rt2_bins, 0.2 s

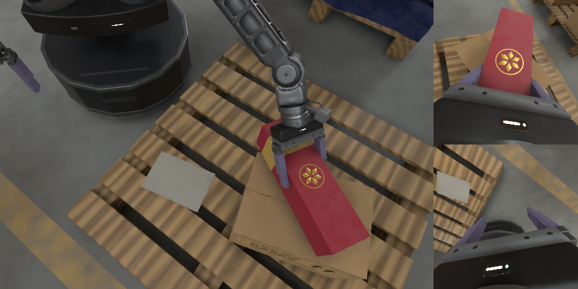R 489 -162 523, 0 0 -100, 0 -100 0, 110. L 766 515 415, 66 16 -74, 24 -97 1, 95. Camera 962 255 1050, -44 8 -90, 15 99 2

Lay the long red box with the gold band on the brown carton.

0 128 128 128 128 128 128 0 149 132 121 126 129 135 40
